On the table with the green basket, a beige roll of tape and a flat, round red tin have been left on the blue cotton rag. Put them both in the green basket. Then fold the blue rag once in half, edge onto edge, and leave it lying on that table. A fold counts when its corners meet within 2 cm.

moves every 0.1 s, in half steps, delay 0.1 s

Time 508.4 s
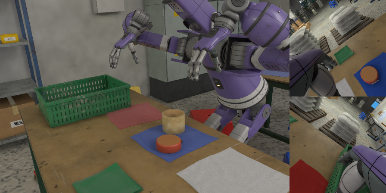C519 R473560541500600500414500449096t515488623i521606624m504606625r487607622e478536623 L543553445500600500586500551096t515512623i521394624m504394625r487393622e623549444

hold
R511504487500498500500 L502504494
R531512465500494500500 L505510483500502500500
R549518446500490500500 L508516473500504500500
R558520435500486500500 L509520471500504500500
R561524432500484500500 L509520471500504500500
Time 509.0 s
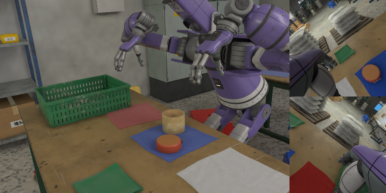C519 R482563530500600500418500443096t515488623i521606624m504606625r487607622e476535613 L544556441500600500587500549096t515512623i521394624m504394625r487393622e627550445

R564528429500480500500 L509522467500506500500
R564530428500480500500e499494425 L510524463500506500500
R564534428500478500500 L513524462500506500500
R564534430498478499500 L513524462500508500500
R564538430499478497500 L511526461499508502500
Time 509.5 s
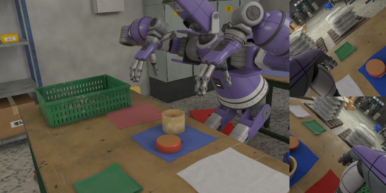C519 R500572511499600500430500428096t515488623i521606624m504606625r487607622e476535591 L547562431500600500590500543096t515512623i521394624m504394625r487393622e633551448

R562540430498480499500 L510524463499506502500
R561542432500480500500 L511522466500506500500
R557542436500482500500 L510520469
R556544438498484499500 L506518472500504500500
R550540444498486499500 L508516475
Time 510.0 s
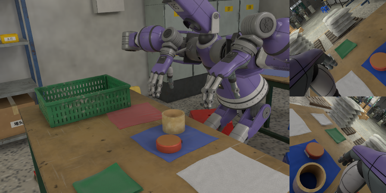C519 R516583492500600500444500417096t515488623i521606624m504606625r487607622e480540570 L550568422500600500592500539096t515512623i521394624m504394625r487393622e636552449

R542534452500490500500 L507514477500502500500
R526520472500494500500 L504510484
R511510489 L502504494
R501502498
R500500500498500499500
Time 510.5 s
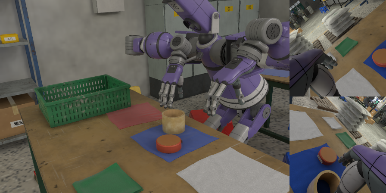C519 R522588485500600501449500414096t515488623i521606624m504606625r487607622e484543563 L551570418500600501593500538096t515512623i521394624m504394625r487393622e637552450

hold
R499514502
R497536501
R497552501
R497556501
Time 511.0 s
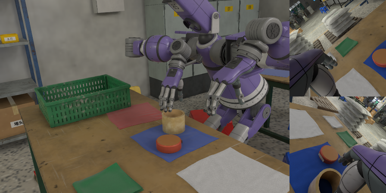C519 R522595485500600500449500414096t515488623i521606624m504606625r487607622e483547563 L551570418500600500593500538096t515512623i521394624m504394625r487393622e637552450

R500552500
R500540500
R500526500
R500510500
hold
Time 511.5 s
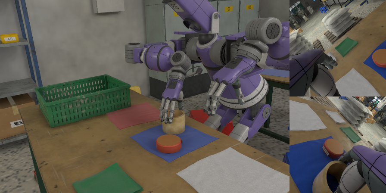C519 R522604486500600500449500414096t515488623i521606624m504606625r487607622e483552563 L551570418500600500593500538096t515512623i521394624m504394625r487393622e637552450

hold
R500500500t500503501i500497501m500497500r500497500
Rt500505501i500495501m500495500r500495500
Rm500495500r500495500
Rt500505501m500495500r500495500
Rt500506500i500501500m500495500r500495500
Rm500495500r500495500
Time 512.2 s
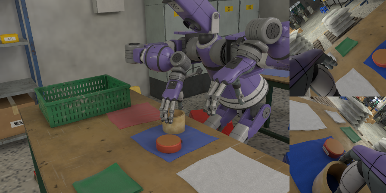C519 R522604486500600500449500414090t515495625i521601625m504600625r488599622e483552563 L551570418500600500593500538096t515512623i521394624m504394625r487393622e637552450

Rt500504500m500501500r500495500
Rt500505501i500495501m500498500
Rt500518502i500488502m500494500
Rt501530500i499482502m500489500r500496500
R500496500t500533499i499484502m500488500r500494500
R500478500i499484501m500487500
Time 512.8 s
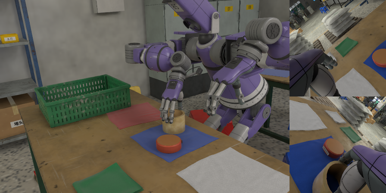C519 R522604486500600500449500414083t516500625i521596626m504599625r487595621e483552563 L551570418500600500593500538096t515512623i521394624m504394625r487393622e637552450

R499456502t500532498m501487500r501494501
R493436506
R487426512
R480424518
R479436522
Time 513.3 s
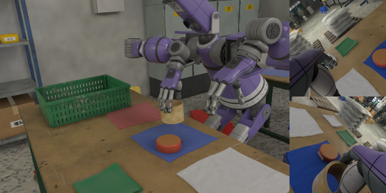C519 R520589487500600500449500414082t516500625i521596626m504598625r488594622e482543567 L551570418500600500593500538096t515512623i521394624m504394625r487393622e637552450

R485464516
Rt498532499r500495500
hold
hold
R478490519500502500500
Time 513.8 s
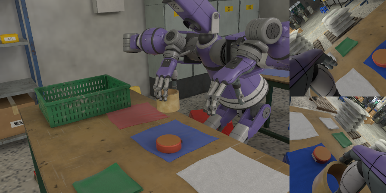C519 R518583490500600500449500414082t515500625i521596626m504598625r487594622e481541569 L551570418500600500593500538096t515512623i521394624m504394625r487393622e637552450

R454480542500506500500
R440472556500508500500
R435468563500510500500
R431466566500512500500
R431468566502512501500
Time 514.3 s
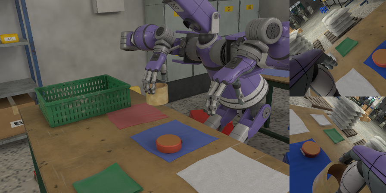C519 R504577503500600499443500418082t515499625i521595626m504598625r487594622e475539589 L551570418500600500593500538096t515512623i521394624m504394625r487393622e637552450

R430468565502514501500
R430468565500514500500e498494583
R429470567500514500500e503494581
R431474566502514501500e506498573
R426478568502516501500e508504572
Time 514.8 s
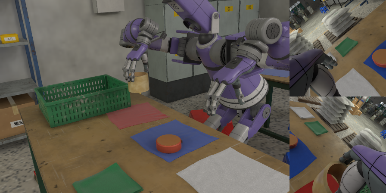C519 R484568521500600500433500426082t515499625i521595626m504598625r487594622e475538611 L551570418500600500593500538096t515512623i521394624m504394625r487393622e637552450

R427484566500514500500e511510571
R426490568500514500500e514510568
R428494569502514501500
R428496569502514501500
R428498569500514500500
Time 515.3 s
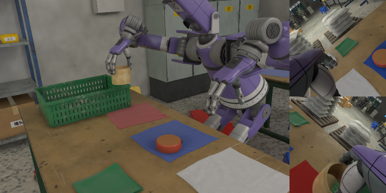C519 R464565540500600500423500436082t515499625i521595626m504598625r487594622e479542629 L551570418500600500593500538096t515512623i521394624m504394625r487393622e637552450

R426500570500512500500
R427506566500510500500
R430524565500510500500
R440544556502508501500
R456566541
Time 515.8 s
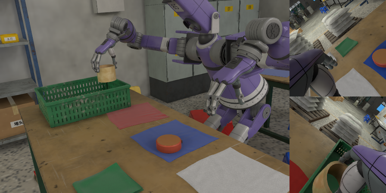C519 R444569559501600500417501444082t515499625i521595626m504598625r487594622e484548641 L551570418500600500593500538096t515512623i521394624m504394625r487393622e637552450

R473586526
R489594511499500502500e513524522
R499592504e511520517
R500580500
R500566500
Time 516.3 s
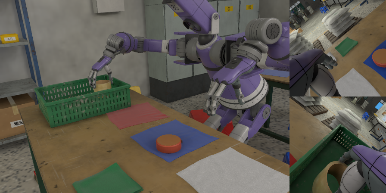C519 R439593563500600500417500445082t515499625i521595626m504598625r487594622e487555647 L551570418500600500593500538096t515512623i521394624m504394625r487393622e637553449

R502552501
R503538499
R501518498
R500504500
hold
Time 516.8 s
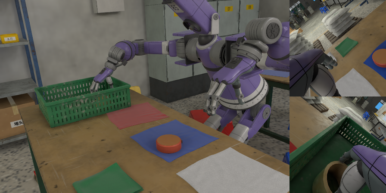C519 R439603563500600500417500445082t515499625i521595626m504598625r487594622e487557647 L551570418500600500593500538096t515512623i521394624m504394625r487393622e637553449

hold
R500500500t500525500i499490501m501491500r501496500
Rt500508501i500497501m500497500r500499500
Rt500499500i500501500m500501500r500501500
Rt500499500i500501500m500501500r500501500
Rt500499500i500502500m500502500r500502500
Rt500499500i500502500m500503500r500503500
Rt500494499i500505499m500506500r500507500
Rt500492499i500506499m500506500r500510500
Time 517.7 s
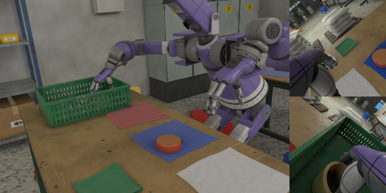C519 R439603564500600500417500445091t515495624i521600626m504602625r487599622e487557647 L551570418500600500593500538096t515512623i521394624m504394625r487393622e637553449

Rr500507500
Ri500503499r500504500
hold
Rt500499500
Ri500501500
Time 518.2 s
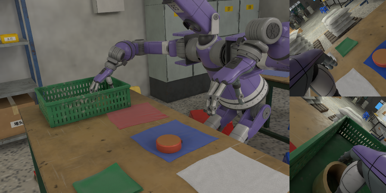C519 R439603563500600500417500445096t515488623i521605624m504606625r487607622e487557647 L551570418500600500593500538096t515512623i521394624m504394625r487393622e637553449

hold
R500496500
R500476500
R500450500
R501426496
R505416491
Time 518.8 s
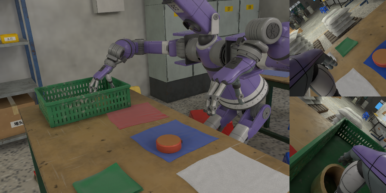C519 R439596564500600500417500445096t515488623i521606624m504606625r487607622e487555647 L551570418500600500593500538096t515512623i521394624m504394625r487393622e637553449

R516412476500498500500
R527424457500496500500e480466464
R540448436500494500500
R551476423500492500500
R556494417500490500500
